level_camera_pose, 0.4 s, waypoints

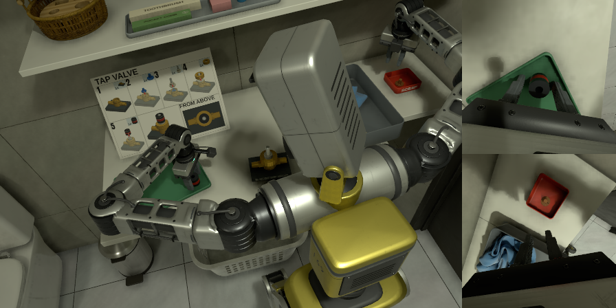R 459 780 1019, 5 99 16, 82 5 -57, 26. L -250 909 678, 0 100 0, -28 0 -96, 56. Base. Camera 931, -10 76 64, 99 14 0
R615695505505599516582505443026 L438727420500600500472500404056 B500500500

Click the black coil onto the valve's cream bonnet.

L438727419500600500472500404016
